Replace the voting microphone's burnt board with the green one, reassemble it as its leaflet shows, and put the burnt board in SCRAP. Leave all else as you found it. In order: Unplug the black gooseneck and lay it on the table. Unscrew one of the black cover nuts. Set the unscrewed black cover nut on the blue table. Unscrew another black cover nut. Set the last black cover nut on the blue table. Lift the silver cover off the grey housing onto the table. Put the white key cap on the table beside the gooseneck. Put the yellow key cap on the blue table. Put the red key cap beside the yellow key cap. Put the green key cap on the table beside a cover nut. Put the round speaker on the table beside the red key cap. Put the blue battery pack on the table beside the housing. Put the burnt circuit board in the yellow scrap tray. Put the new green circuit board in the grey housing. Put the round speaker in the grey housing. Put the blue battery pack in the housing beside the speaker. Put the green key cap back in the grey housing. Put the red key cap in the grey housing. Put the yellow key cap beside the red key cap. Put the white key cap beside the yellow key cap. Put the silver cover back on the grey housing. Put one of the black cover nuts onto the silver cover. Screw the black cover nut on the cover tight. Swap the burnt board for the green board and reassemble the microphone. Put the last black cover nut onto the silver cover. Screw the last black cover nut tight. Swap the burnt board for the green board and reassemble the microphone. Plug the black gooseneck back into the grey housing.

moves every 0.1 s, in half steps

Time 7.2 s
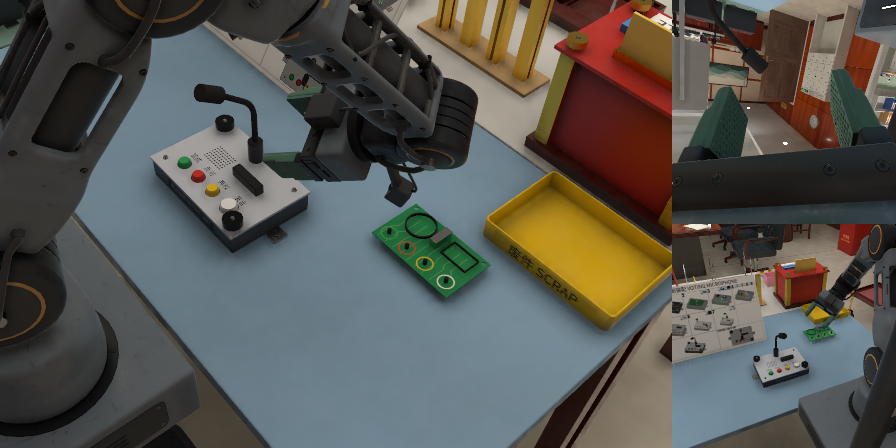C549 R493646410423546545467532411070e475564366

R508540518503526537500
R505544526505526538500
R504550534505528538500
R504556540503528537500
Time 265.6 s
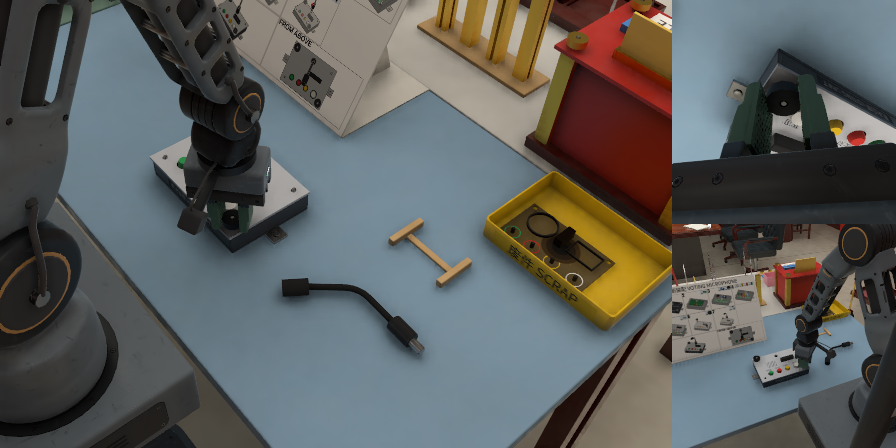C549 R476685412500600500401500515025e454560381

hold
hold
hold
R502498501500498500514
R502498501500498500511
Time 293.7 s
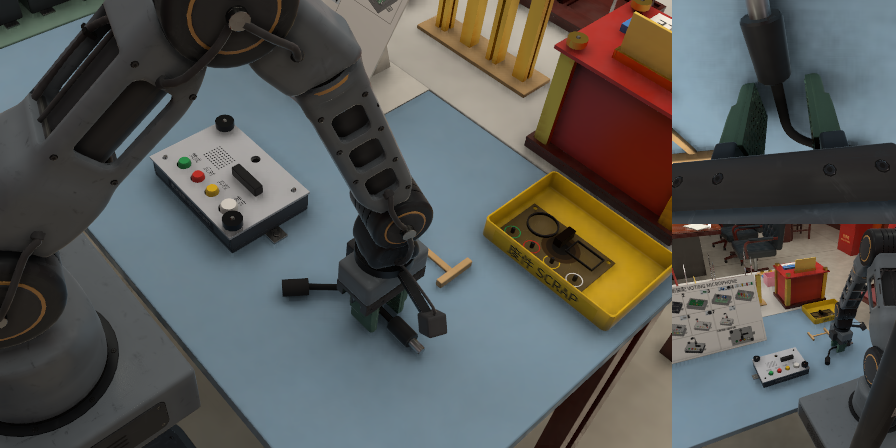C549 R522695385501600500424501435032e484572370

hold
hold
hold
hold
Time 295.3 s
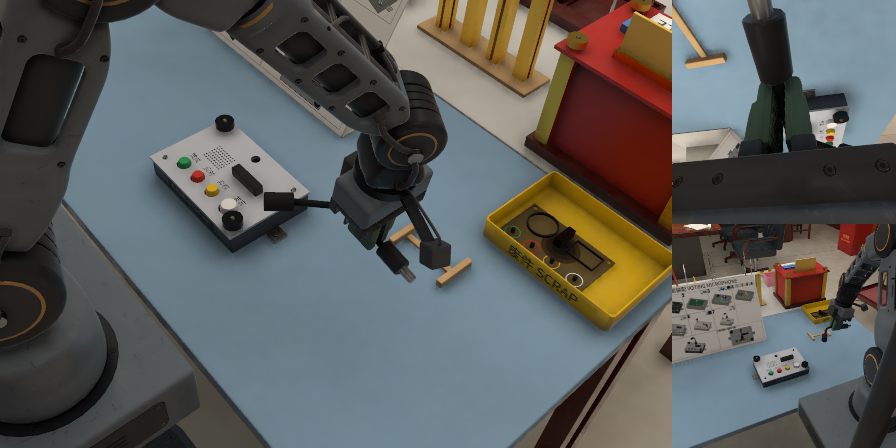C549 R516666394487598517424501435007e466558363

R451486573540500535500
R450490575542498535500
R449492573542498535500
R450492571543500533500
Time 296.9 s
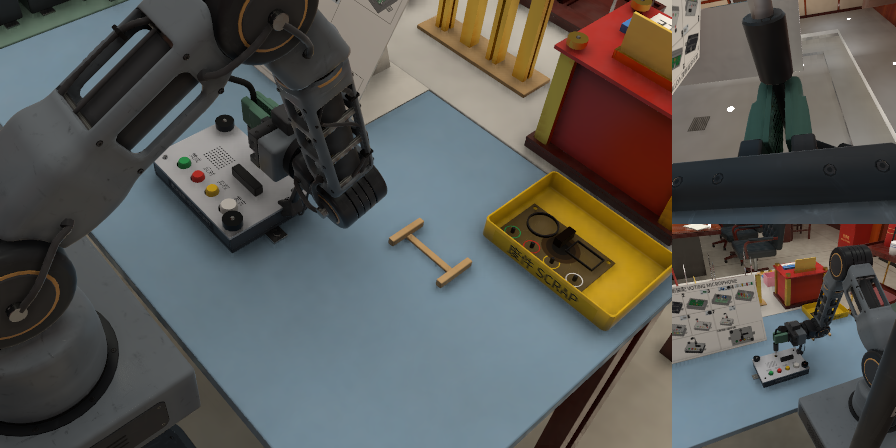C549 R480664445435501576424503435007e486585388

R500502500500500500500
hold
hold
R496508499
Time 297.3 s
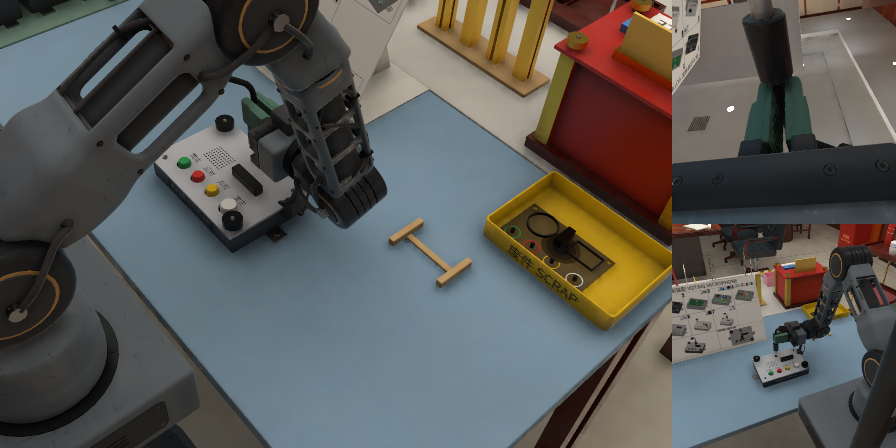C549 R480664445435501576424503435007e486585388

R496516499
R498518499501498503500
R498516499
R500516500500500500500
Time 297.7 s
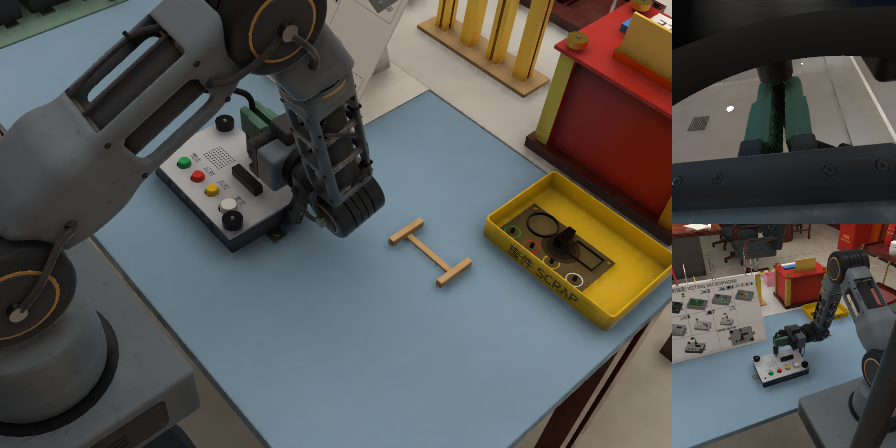C549 R479668445435500576424503435007e488589390

R500514500
R500512500
hold
hold
R499502502
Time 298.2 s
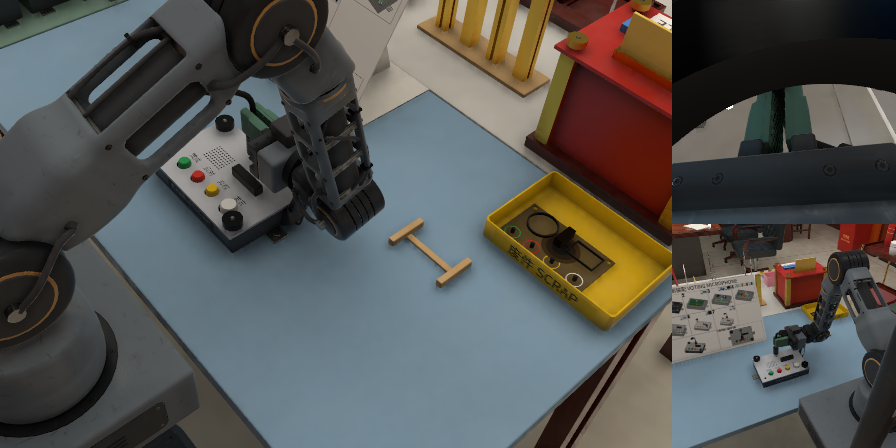C549 R479668445435499576424503435007e488590390

R499490502
R500480500
R501474498
R500484500
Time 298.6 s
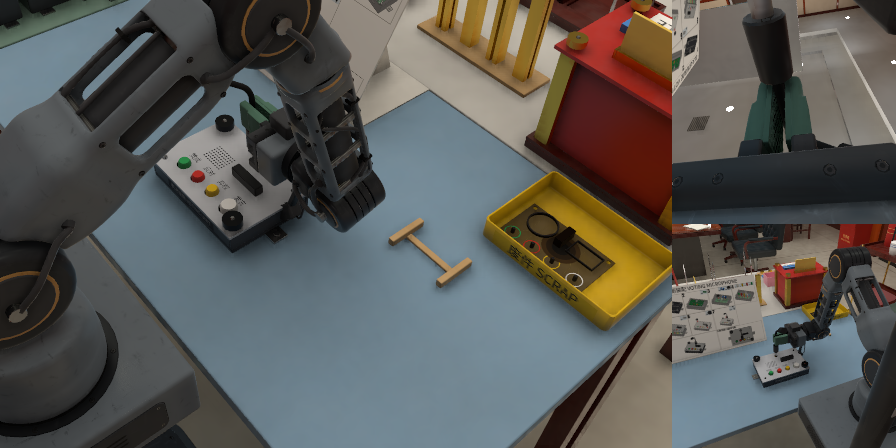C549 R479665445435500576424503435007e487586389

hold
hold
hold
R500508500
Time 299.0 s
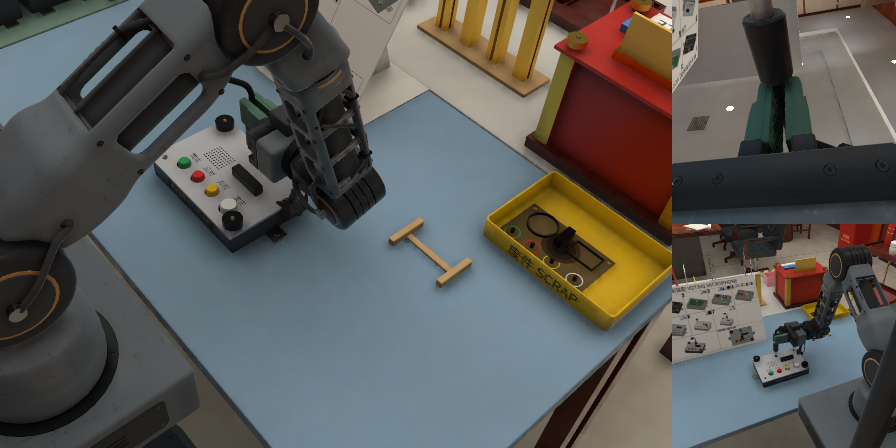C549 R479664445435500576424503435007e486586389

R500516500
R500518500
R500516500
R500516500
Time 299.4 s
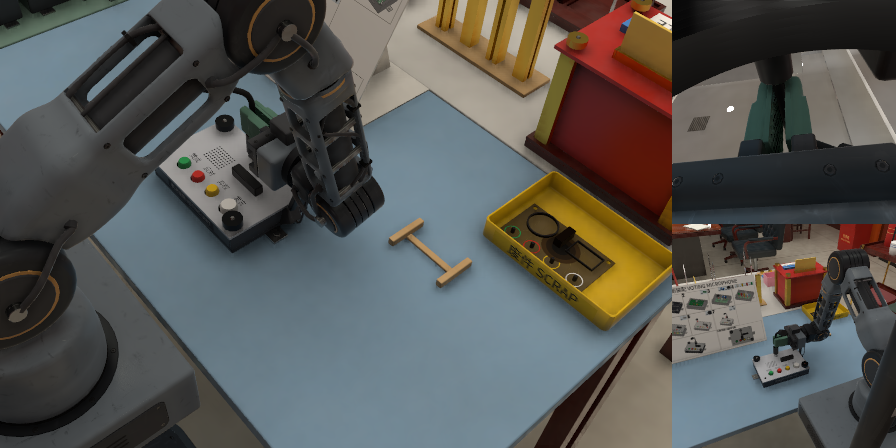C549 R479668445435500576424503435007e488588390

R500514500499500497500
R499512502499500497500
R499512502
hold
hold
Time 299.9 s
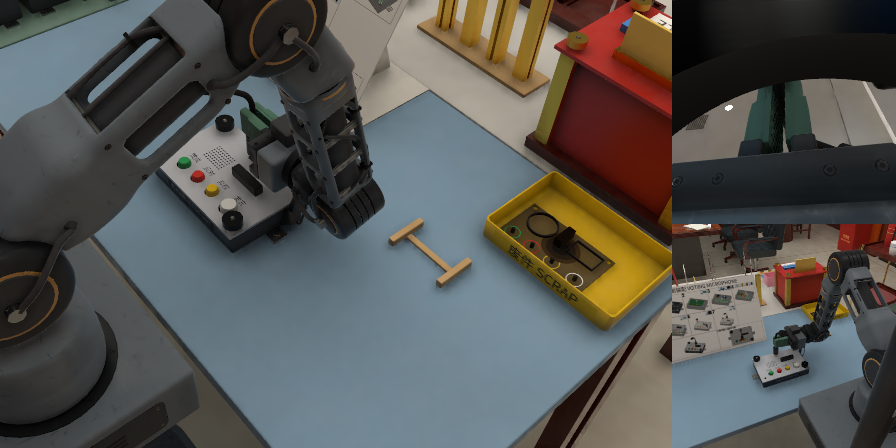C549 R479668445435499576424504435007e488589390

R499500502
R499490502
R500478500
R500474500
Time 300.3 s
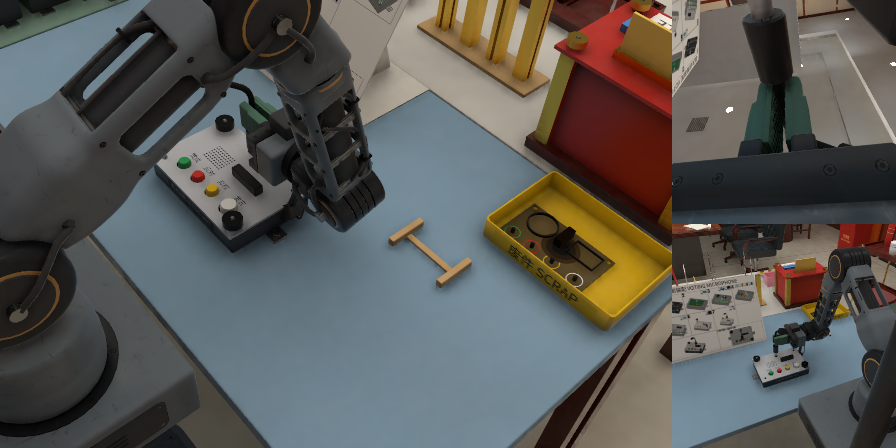C549 R479665445435501576424504435007e487587389

R500486500
R500496500
hold
hold
R501508498
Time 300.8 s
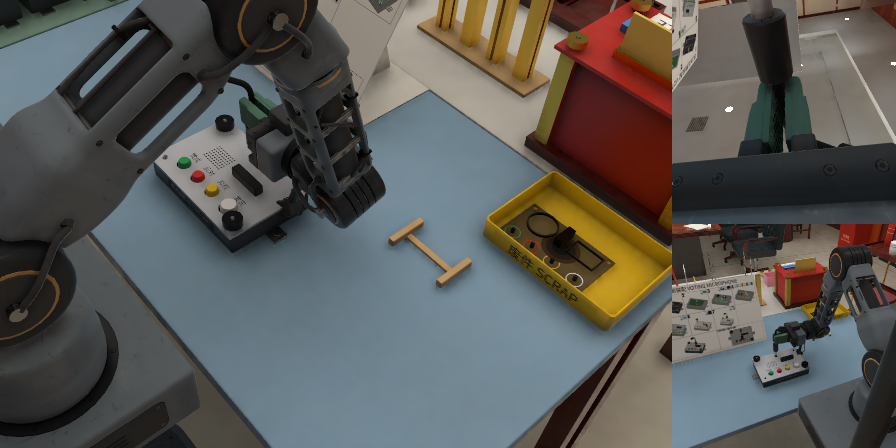C549 R479664445435501576424504435007e486585389

R501516496499500502500
R501518498
R500516500
R500516500
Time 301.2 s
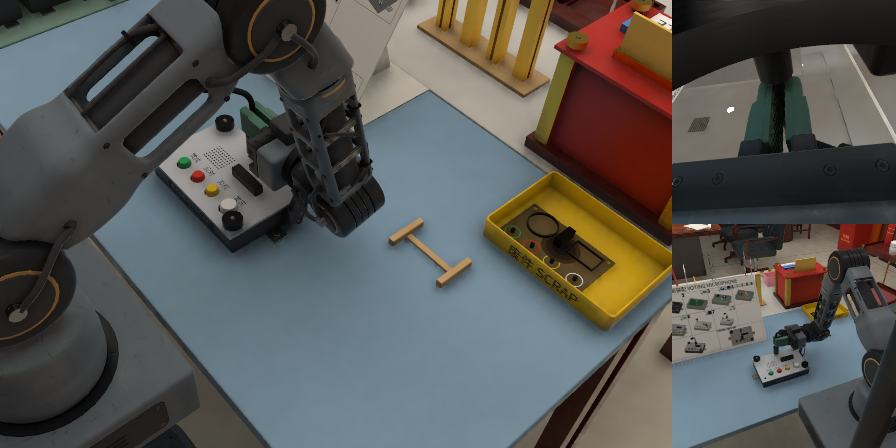C549 R479667445435501576424503435007e488588390

R500514500
R500512500
hold
hold
R500500500
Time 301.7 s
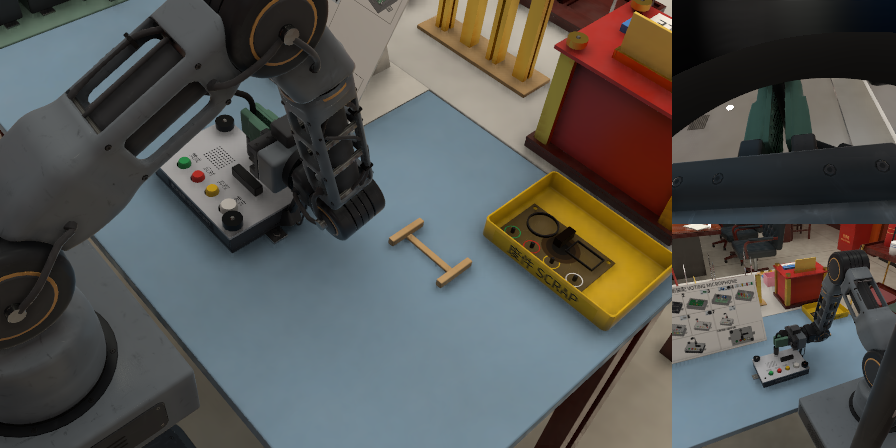C549 R479668445435499576424503435007e488589390

R500490500
R500478500
R500474500
R500486500
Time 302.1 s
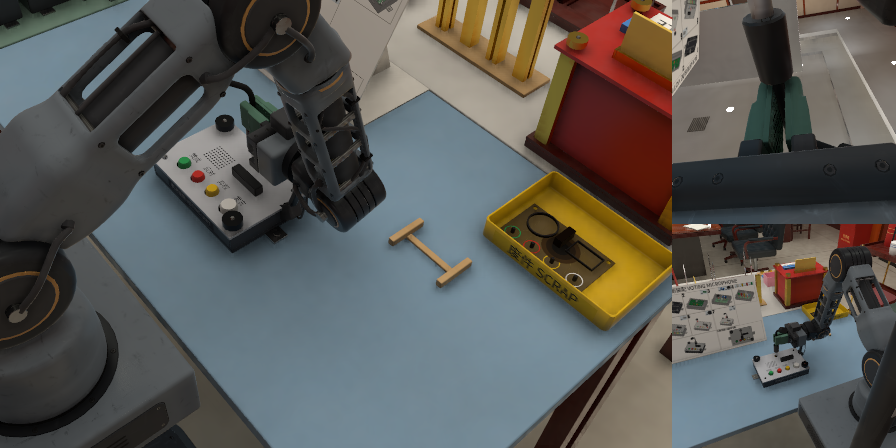C549 R479664445435501576424503435007e487586389

hold
R500498500
hold
hold
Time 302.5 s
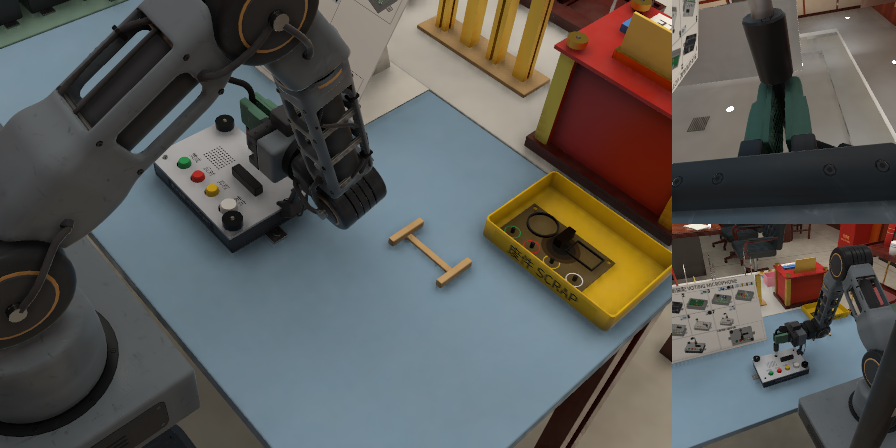C549 R479664445435501576424503435007e486585388

hold
R499510502
R499518504501500498500
R499518504
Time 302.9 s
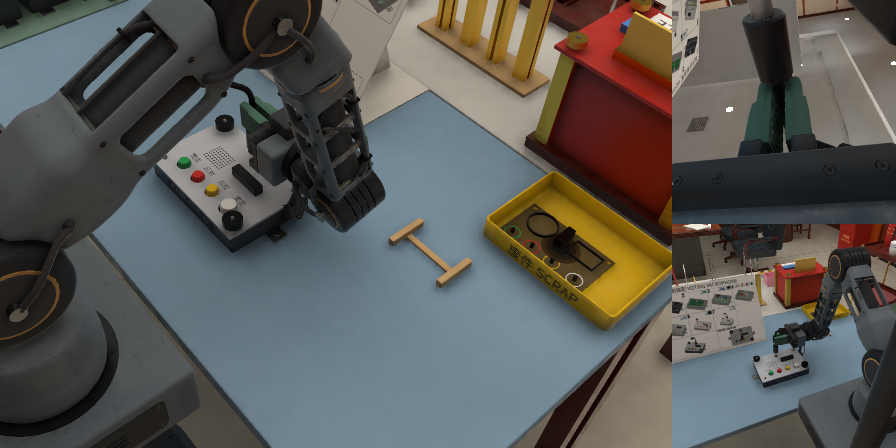C549 R479666445435501576424504435007e487587389

R497516501
R500516500
R500514500
R500512500
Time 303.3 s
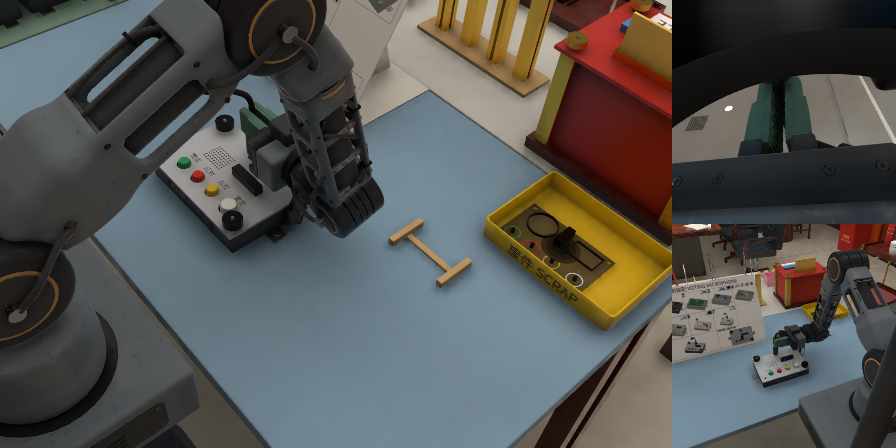C549 R479668445435500576424504435007e488589390

hold
R499512502498500499500
hold
R499510502
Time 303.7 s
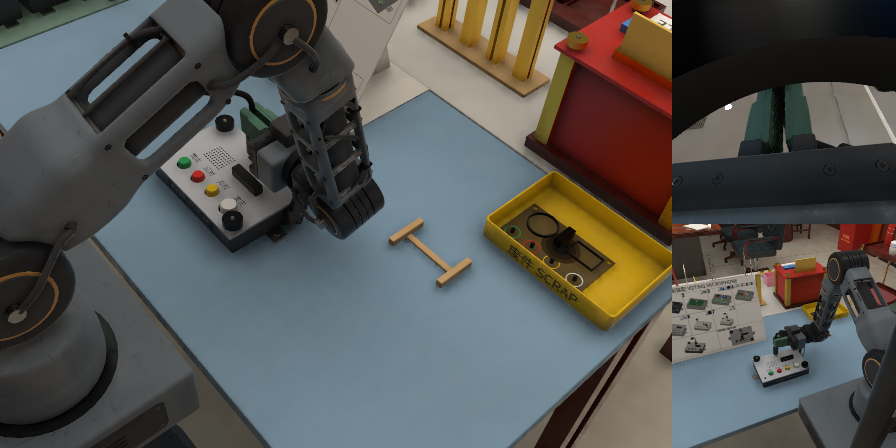C549 R479668445435499576424504435007e488589390

R499502502
R499490502
R499480502
R500474500
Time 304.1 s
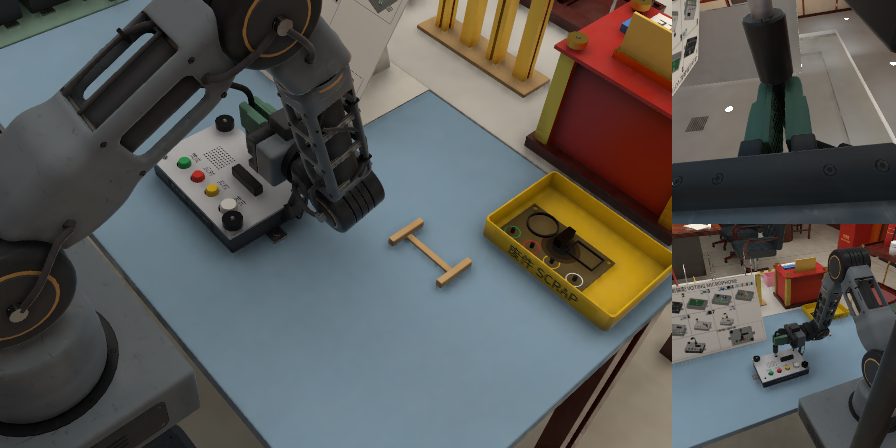C549 R479665446435501576424504435007e487587389

R500484500
hold
hold
R503508499
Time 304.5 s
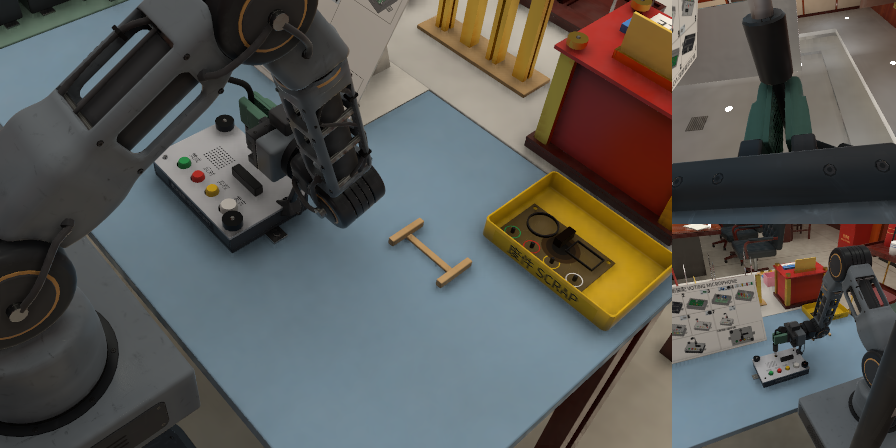C549 R479664446435501576424504435007e486585389

R504516500
R504518500499500502500
R500518500
R500516500
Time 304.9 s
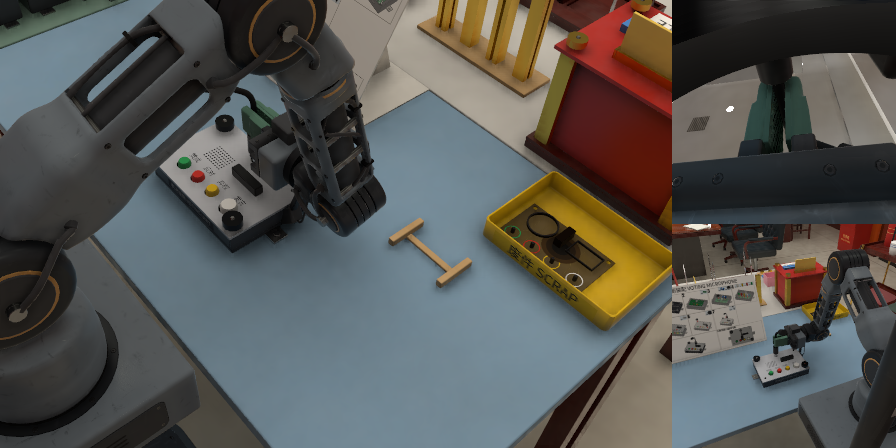C549 R480668445435500576424503435007e488589390

R500514500
hold
hold
R500500500
hold
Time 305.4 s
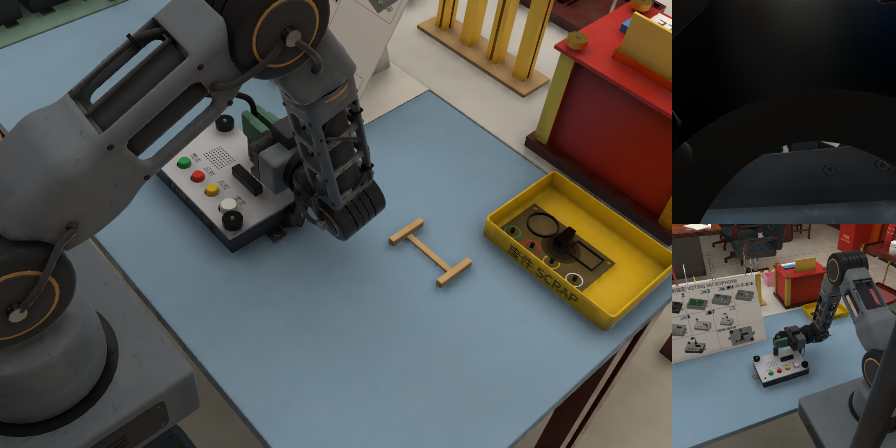C549 R480669445435500576424503435007e489590390

hold
R500506500
R500512500
R500514500
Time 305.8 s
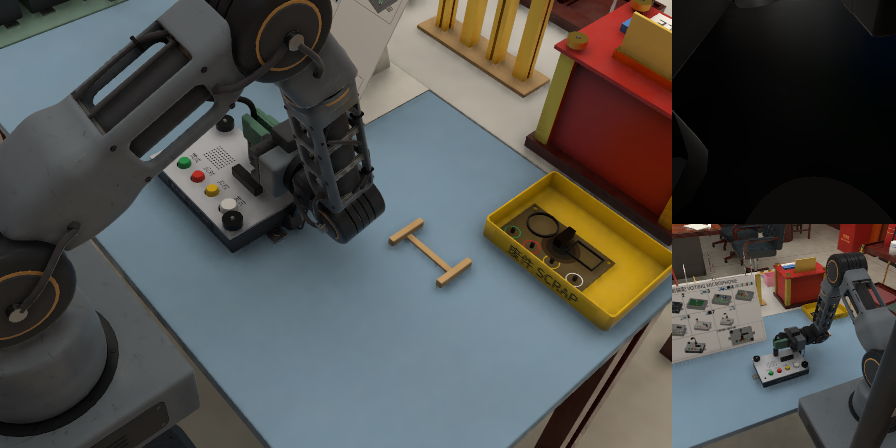C549 R480671445435500576424503435007e489591391

R500514500
hold
hold
R499508502
R499504502
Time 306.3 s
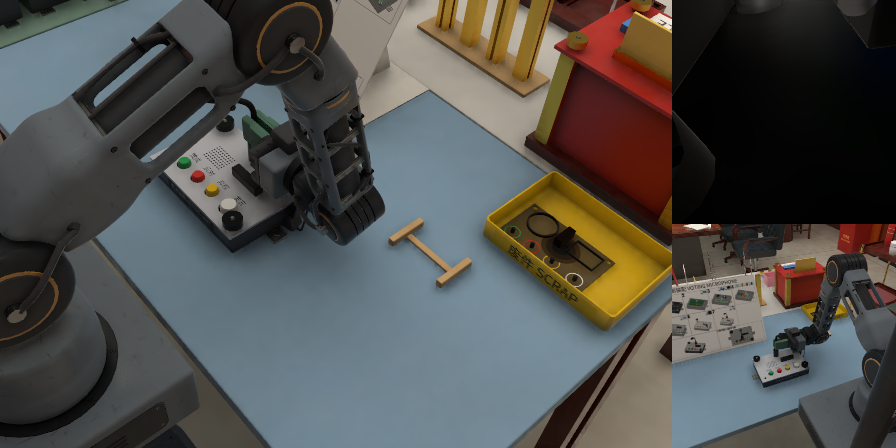C549 R480671445435500576424503435007e490592391

R499502502
R499498502
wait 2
R499500502
R499502502498502499529
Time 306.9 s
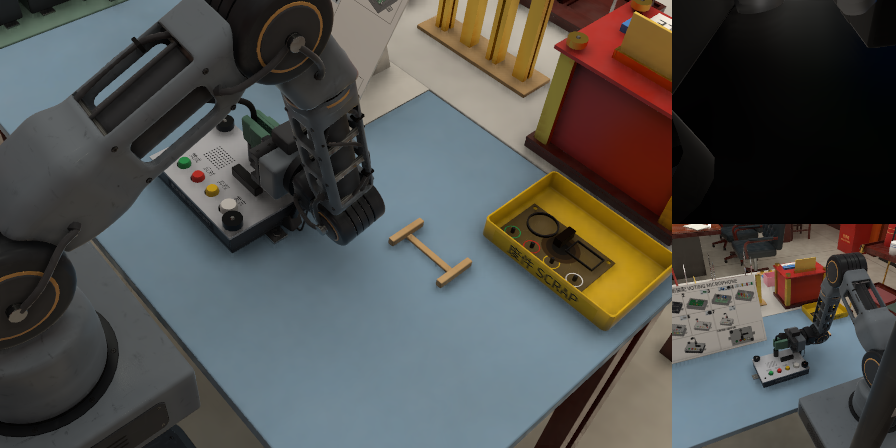C549 R480671445435500576424503435007e489592391

hold
hold
hold
hold
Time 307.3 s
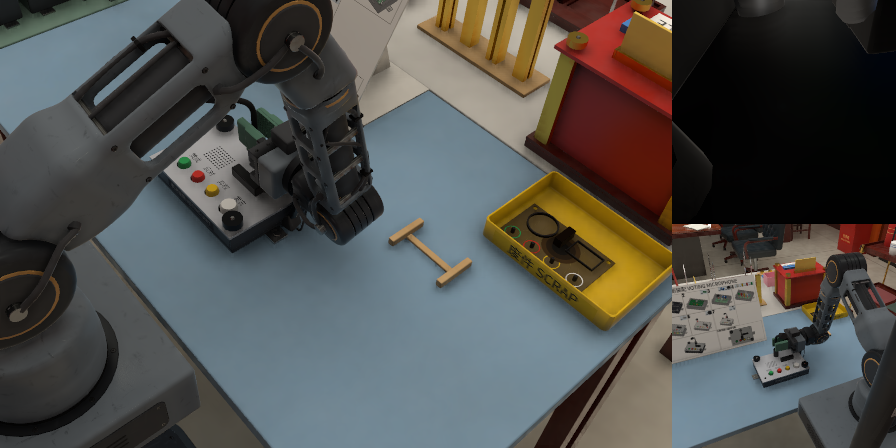C549 R479672445435501576424503435026e489592391

hold
hold
hold
R503500497
R512498485
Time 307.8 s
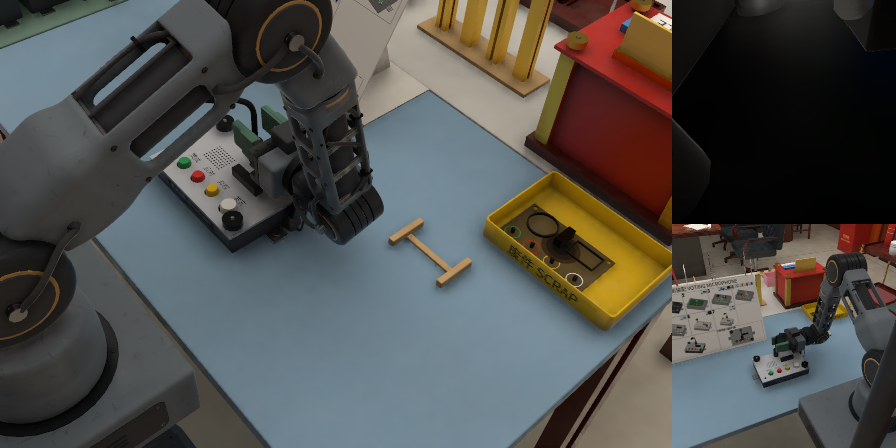C549 R480672445435501576424503435036e489592391

R523494472500500500540
R533488459500500500540
R540480447500498500540
R538464435502498501540
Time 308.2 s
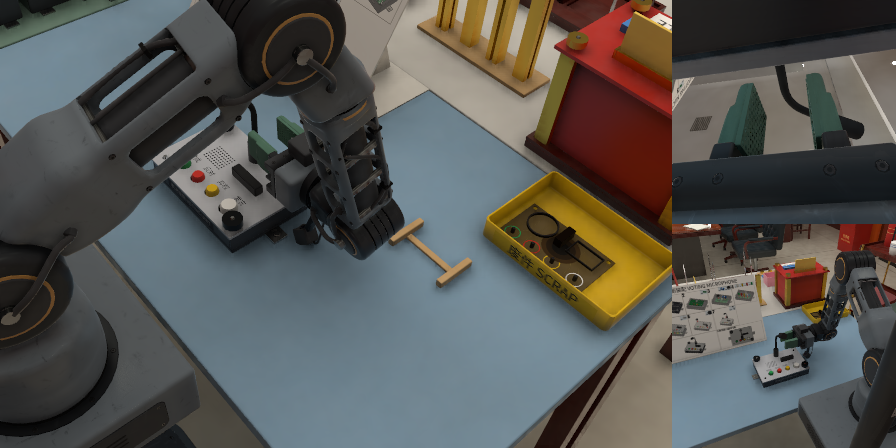C549 R486669437435501576424502435036e493590384

R534448427502500501540
R528442425500500500540
R526446431500500500540
R520458448
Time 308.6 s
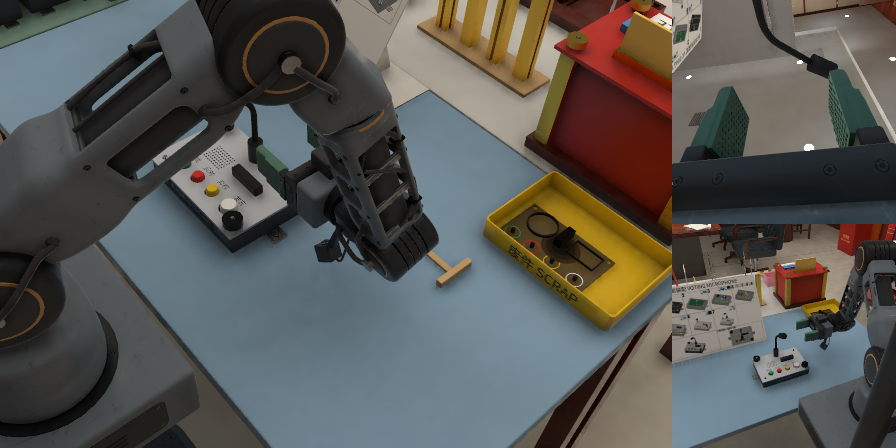C549 R492659422435501576424503435067e492581371

R514470464500498500500
R506484483
R502496494
R500500500
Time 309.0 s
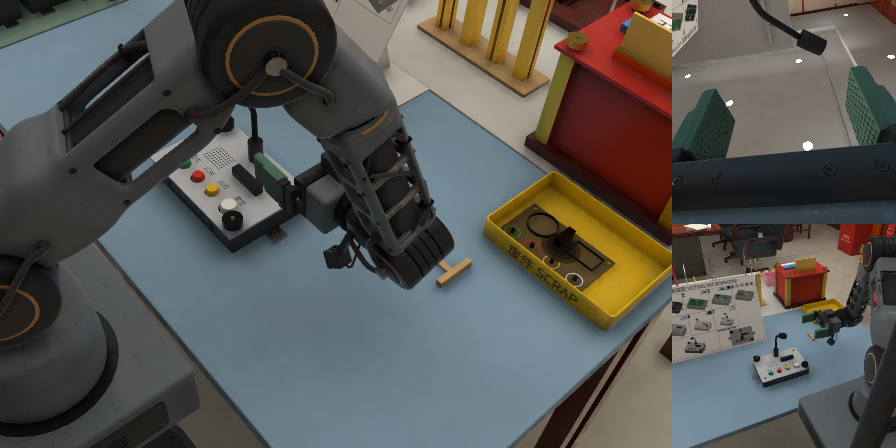C549 R495654416435501576424503435094e491578367

hold
hold
hold
hold
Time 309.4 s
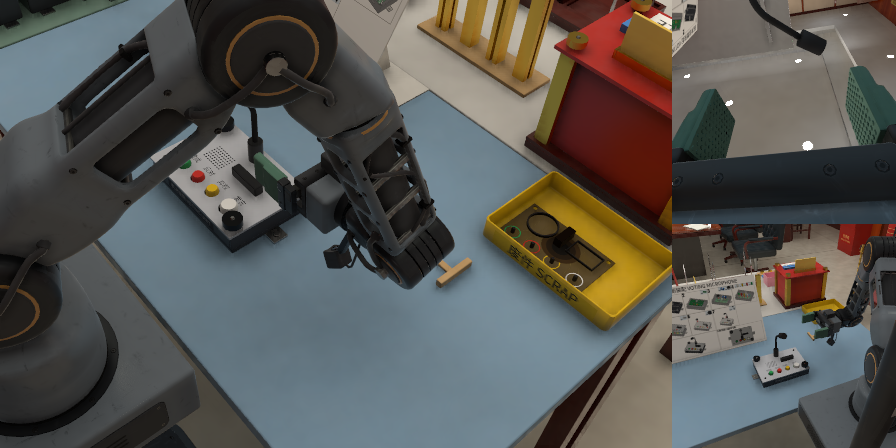C549 R495654416435501576424503435094e491578367

hold
hold
hold
hold
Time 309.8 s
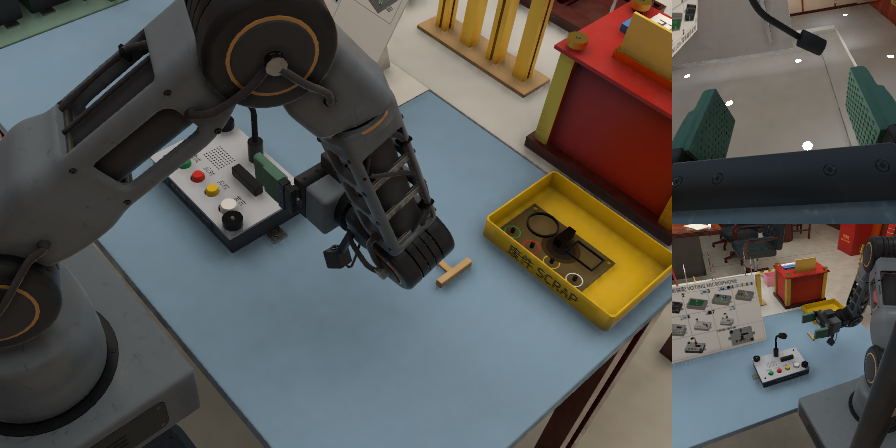C549 R495654416435501576424503435094e491578367

done
